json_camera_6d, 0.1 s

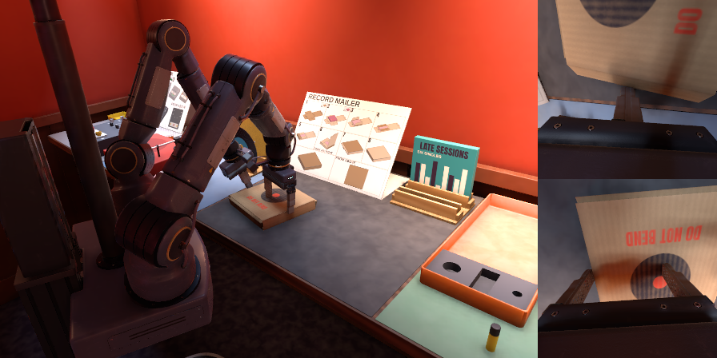R 32 68 1194, 3 88 48, -56 -39 73, 103. L -69 20 1342, 35 75 56, -76 58 -30, 0. Base. Camera 623, -6 -90 -43
{"right": {"position": [0.032, 0.068, 1.194], "rotation": [-0.827, 0.290, -0.481, -0.561, -0.386, 0.732], "gripper": 0.103}, "left": {"position": [-0.069, 0.020, 1.342], "rotation": [0.548, 0.317, -0.774, -0.759, 0.578, -0.300], "gripper": 0.000}, "base": [0.000, 0.000, 0.000]}

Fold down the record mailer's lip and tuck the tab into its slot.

{"right": {"position": [0.032, 0.071, 1.196], "rotation": [-0.831, 0.289, -0.475, -0.555, -0.381, 0.740], "gripper": 0.104}, "left": {"position": [-0.068, 0.021, 1.341], "rotation": [0.537, 0.216, -0.815, -0.739, 0.587, -0.331], "gripper": 0.000}, "base": [0.000, 0.000, 0.000]}
